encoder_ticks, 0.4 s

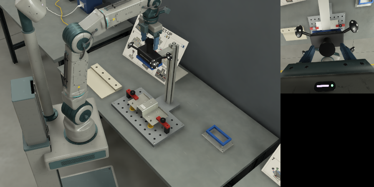R joints -29 2 -12 84 0 94 -5, 439 118 512, 0 0 -100, 37 -93 0, 75. Torso joints 526. Base. Camera 4 -1141 1504, 21 68 -70, 96 -28 2
1719,2069,1911,3008,2053,3114,1995,75,526,0,0,2048

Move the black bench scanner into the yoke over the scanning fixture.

1718,2011,1919,2992,2041,3186,2003,75,526,0,0,2048
